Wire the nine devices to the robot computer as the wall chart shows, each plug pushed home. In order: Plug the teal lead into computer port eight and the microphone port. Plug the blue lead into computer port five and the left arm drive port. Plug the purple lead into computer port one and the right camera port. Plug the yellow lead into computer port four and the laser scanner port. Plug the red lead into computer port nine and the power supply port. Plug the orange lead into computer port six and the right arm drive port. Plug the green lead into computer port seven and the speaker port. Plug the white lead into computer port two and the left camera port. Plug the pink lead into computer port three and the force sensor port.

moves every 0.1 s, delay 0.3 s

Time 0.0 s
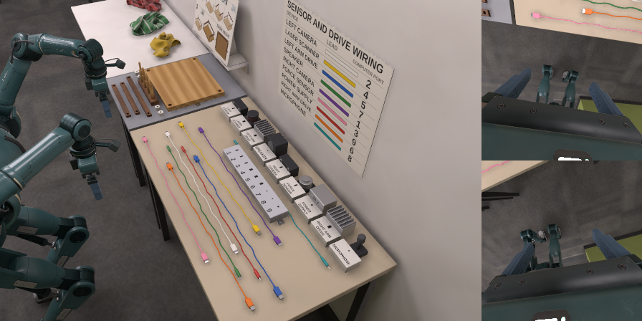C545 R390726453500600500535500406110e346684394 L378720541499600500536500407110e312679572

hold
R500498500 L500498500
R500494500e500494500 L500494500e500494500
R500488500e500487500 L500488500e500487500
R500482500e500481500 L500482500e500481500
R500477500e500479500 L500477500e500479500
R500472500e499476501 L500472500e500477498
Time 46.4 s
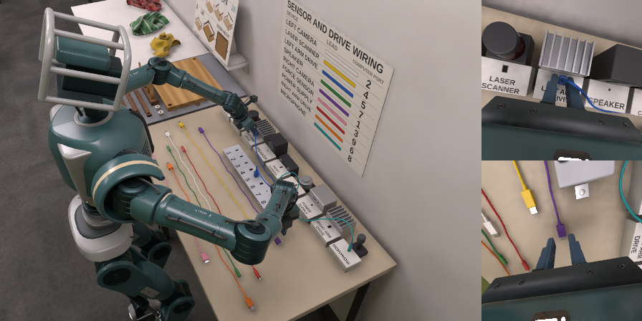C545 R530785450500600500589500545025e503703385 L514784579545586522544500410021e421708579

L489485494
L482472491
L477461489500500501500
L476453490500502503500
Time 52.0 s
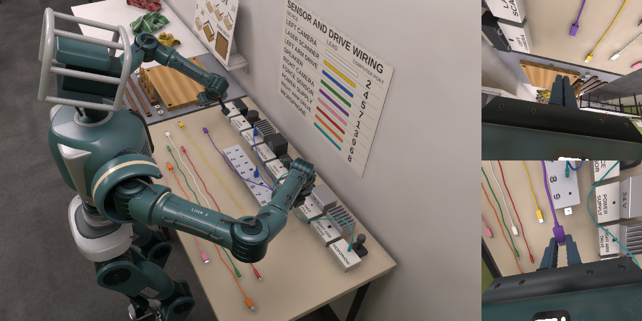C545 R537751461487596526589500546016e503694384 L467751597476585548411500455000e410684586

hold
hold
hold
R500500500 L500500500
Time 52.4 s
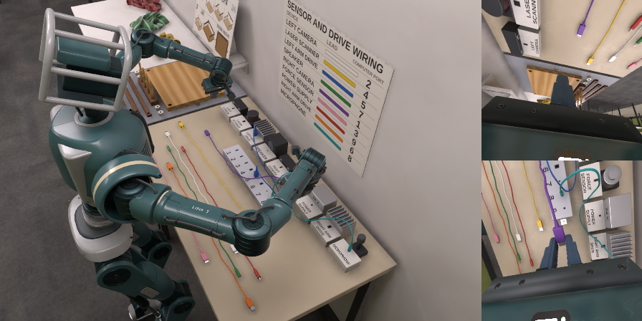C545 R539749462486595528589500546016e504694385 L469749597478587544410500455000e410683586

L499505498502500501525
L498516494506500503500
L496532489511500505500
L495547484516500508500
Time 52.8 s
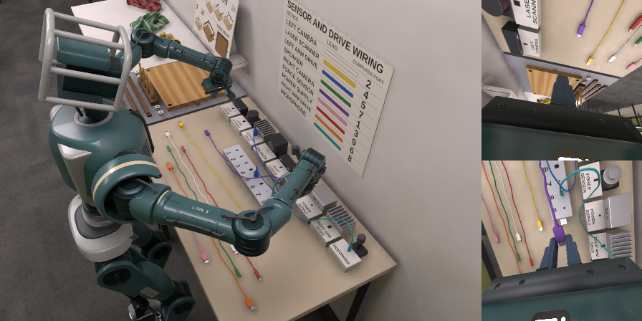C545 R539749462486595528589500545016e504694385 L469749597478587545411500455000e410683586

L494556481519500509500
L494558479520501510500e543538470
L494553480518501509500
L496541485515500506500
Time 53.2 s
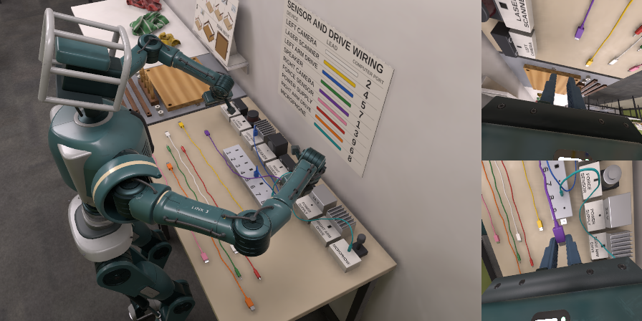C545 R539749462486595528589500545016e504694385 L467764592470575559411499455025e422693580

L496528490510500504500
L498513495
hold
hold
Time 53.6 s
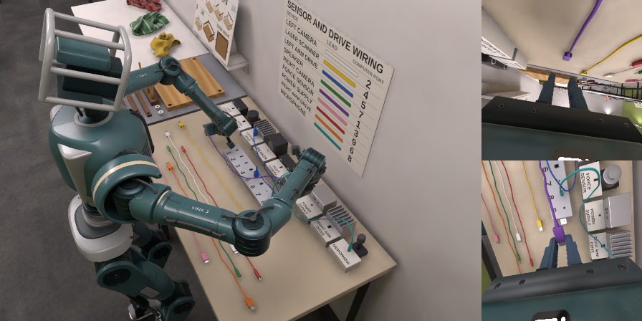C545 R539749462486595528589500545016e504694385 L465784585463555575411500455025e434708568

hold
L497503507
L493506514500501500500
L490511520500502500500
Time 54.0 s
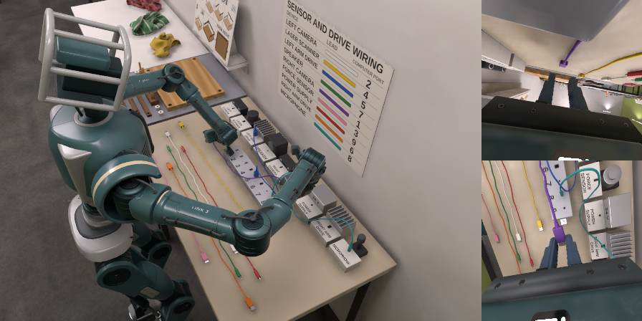C545 R539749462486595528589500545016e504694385 L465785584462553576410500455025e434708568

L490515520
L493516514500501500500
L496514507
L499511502
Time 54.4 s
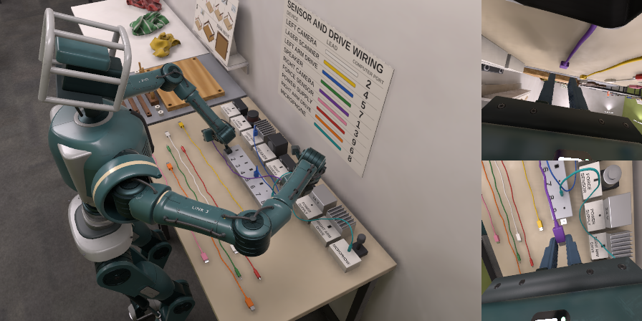C545 R539749462486595528589500545016e504694385 L462789591464553577410500457025e431710571

L500508501
L500505500
hold
hold
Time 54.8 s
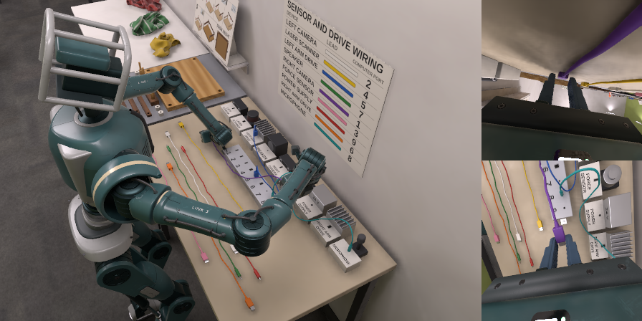C545 R539749462486595528589500545016e504694385 L461794593464553577410500457025e430713570

L499503500499500500475
hold
hold
hold
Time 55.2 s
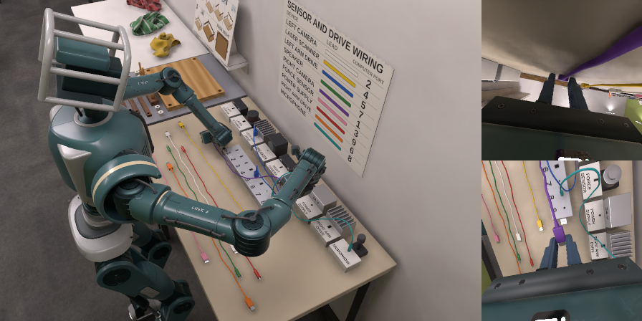C545 R539749462486595528589500545016e504694385 L461794593464553577410500457024e430713570

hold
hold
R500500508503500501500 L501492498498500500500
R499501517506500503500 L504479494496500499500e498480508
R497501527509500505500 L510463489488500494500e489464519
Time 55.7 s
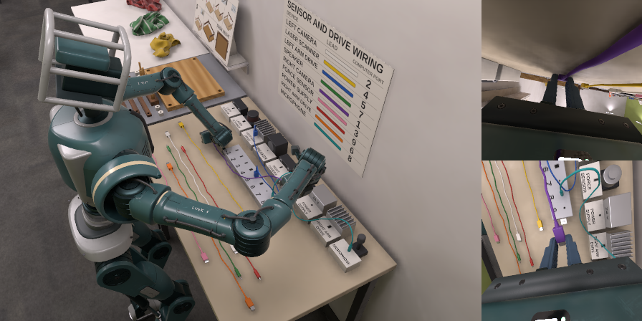C545 R538749462486595528589500545016e504694385 L461794593464553577409500457016e430713570

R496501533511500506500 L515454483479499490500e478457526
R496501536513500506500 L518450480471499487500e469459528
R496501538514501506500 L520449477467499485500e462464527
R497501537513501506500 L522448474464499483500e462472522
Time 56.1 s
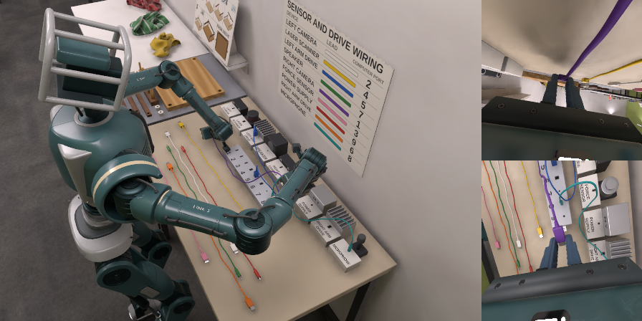C545 R538749472480590538589501546016e505697389 L464782589469567567409500458017e426701577

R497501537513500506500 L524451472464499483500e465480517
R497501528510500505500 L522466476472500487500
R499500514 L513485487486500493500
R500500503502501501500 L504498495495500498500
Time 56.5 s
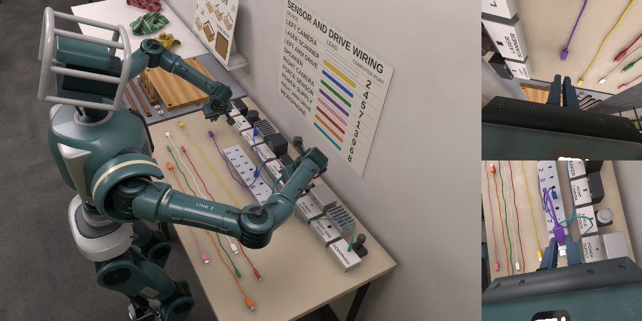C545 R536750486473581553589500545016e507702397 L472763579485593532410500457000e411689586

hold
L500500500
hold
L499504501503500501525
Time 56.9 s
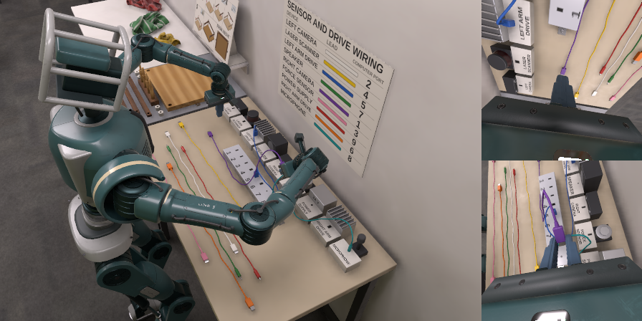C545 R536750491471576558589500545016e507704398 L476757575494599514410500457000e409688587

L496513503509500504500
L493525506518500509500
L490536509527500513500
L488543511533499516500
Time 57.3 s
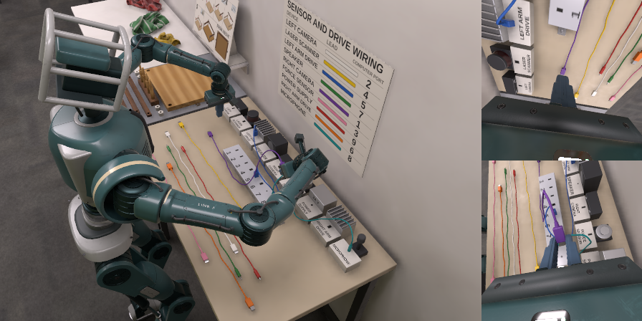C545 R536750491471576558589500545016e507704398 L476758575493598517410501457007e411689586

L487545511536499517500e550529464
L489540510533499516500e544534461
L492532507527500513500e534534463
L494521504518500508500
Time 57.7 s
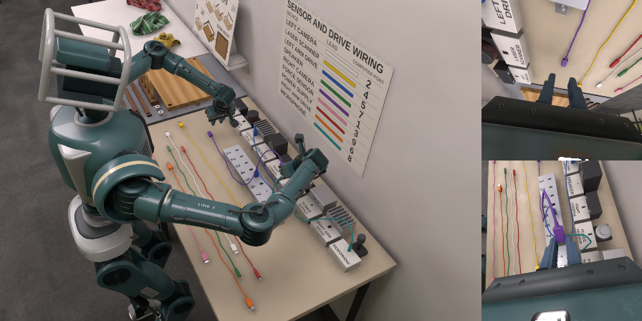C545 R536750491471576558589500545016e507704398 L471776580471577557410500456025e427697576

L497510502509500504500
L499503501503500501500
hold
hold
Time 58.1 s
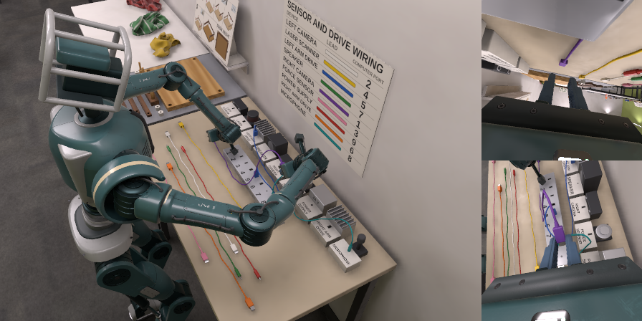C545 R536750491471576558589500545016e507704398 L468785582462554575411500455025e437708565

L497503507500502500500
L493506515500504500500
L490511520499505500500
L491514521499505500500
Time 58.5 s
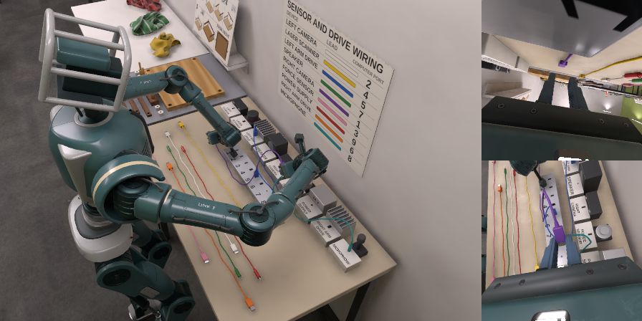C545 R536750491471576558589500545016e507704398 L468785582462553576410500456025e437708565

L494516515500504500500
L497515507500502500500
L498512502e497512499
L499508501e495511501
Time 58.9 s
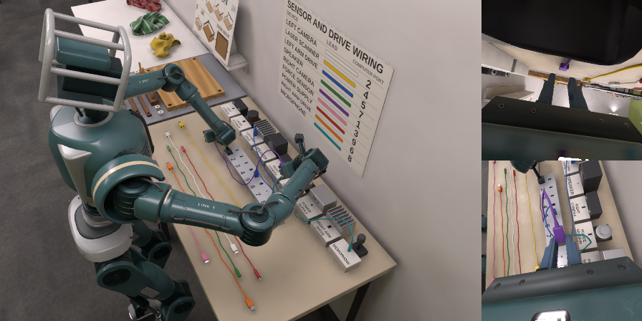C545 R536750491471576558589500545016e507704398 L465790590467553578408500462025e433710569

L499505501
hold
hold
L500503500499500500475
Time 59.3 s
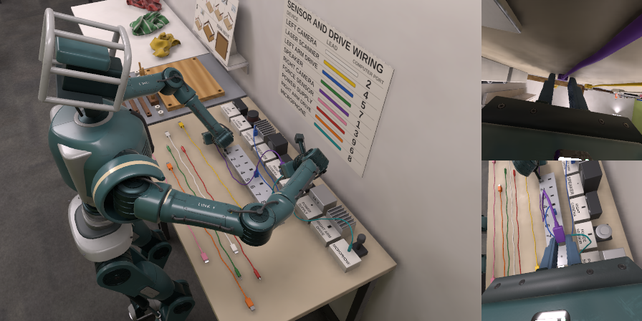C545 R536750491471576558589500545016e507704398 L464794591468553579407500463025e432713569

hold
hold
hold
hold
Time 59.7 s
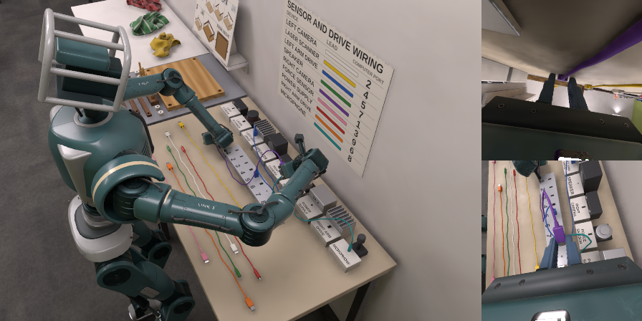C545 R536750491471576558589500545016e507704398 L464794591468553579407500463019e432713569

hold
L500497499
L500490498
L502481497
L502477496
L502480496
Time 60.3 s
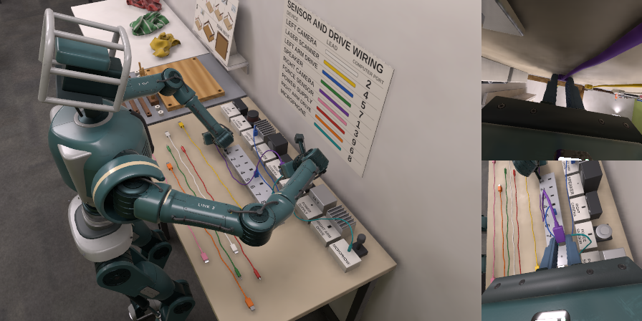C545 R536750491471576558589500545016e507704398 L464793591468554578407500463016e431712569

L501486498
L500493499
L500497499
hold
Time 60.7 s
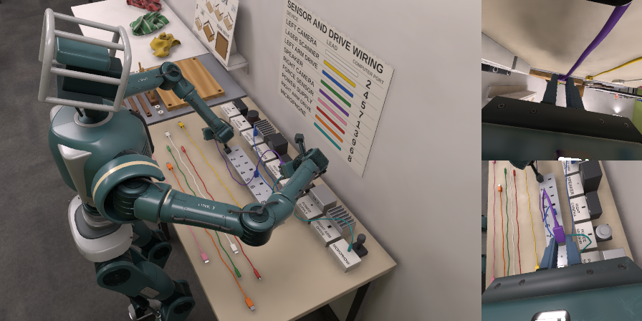C545 R536750491471576558589500545016e507704398 L465785589469554578407500463016e431707571

hold
hold
R500500504501500501500 L503493497494500498500
R499500508503500501500 L507483492487499494500
R498500512504500502500 L512471487478499490500
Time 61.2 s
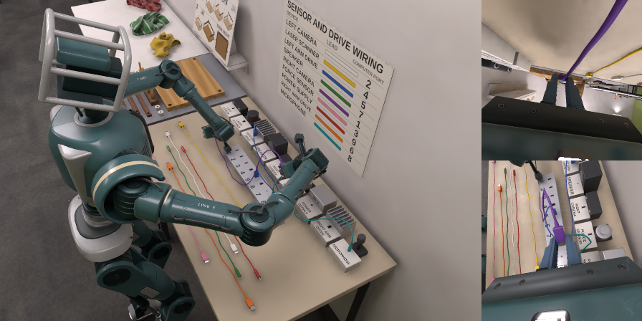C545 R536750491471576558589500545016e507704398 L465784589468554578407500463016e431707571

R498500515506500503500 L515464482471498488500
R498500517506500503500 L517458480468498486500e468470524
R499501517506501503500 L518458478468498486500e466474520
R499500517506501503500 L519460476468499486500
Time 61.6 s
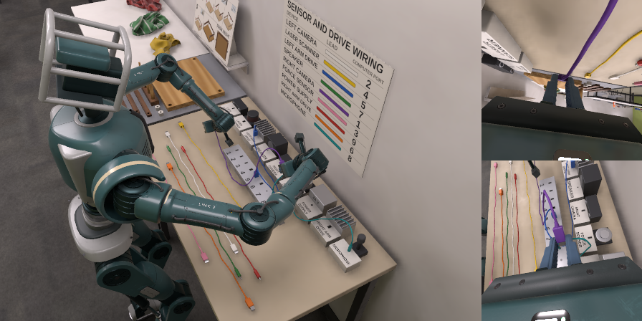C545 R535750495468572562589500545016e507706401 L469774584476577560408501461016e423697579

R498500517506500503500 L522464474468499486500
R499500517506500503500 L527476469468499486500
R499500517507500503500 L531493465467498486500
R499501517507500503500 L529515467467498486500
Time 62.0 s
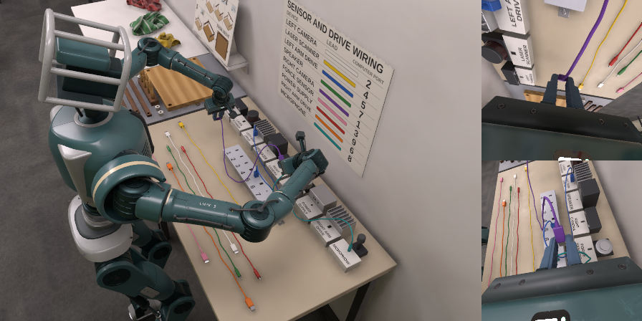C545 R535750502466565568590500545016e507710406 L478757574493598519409502459016e411690586

R499500517506501503500 L524532473468498486500e491531502
R498500517506501503500 L518543480472499487500
R498500516506500502500 L515546486478499489500
R499500513505500502500 L510541492486499493500
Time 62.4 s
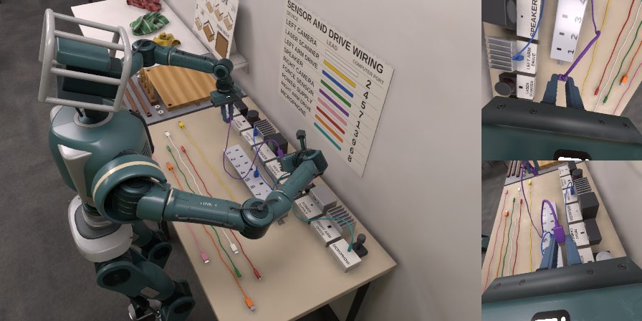C545 R534750509463556574590500544016e506713411 L489760561513595473410500457016e408699587

R499500510503500502500 L505531497
L502516499
L500506499500500500500
hold
